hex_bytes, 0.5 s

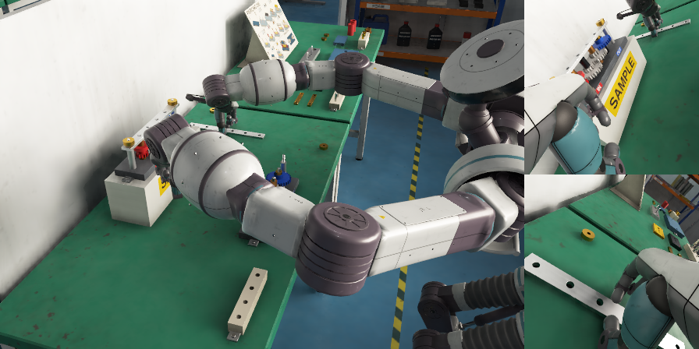R -126 877 1630, 2 100 5, 31 -5 95, 10, tips 25 35 133, 27 78 135, 9 54 83. L -225 723 1045, -3 100 6, 40 7 -91, 16, tips 24 -33 133, 26 -84 135, 9 -54 93. Base. Camera 877, 0 55 84, 100 0 0

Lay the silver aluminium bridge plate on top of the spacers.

80080A6C7800800800FFF8048117FC80080080080080E7E5800800800800800800DD7800800800800800800800800800800800800
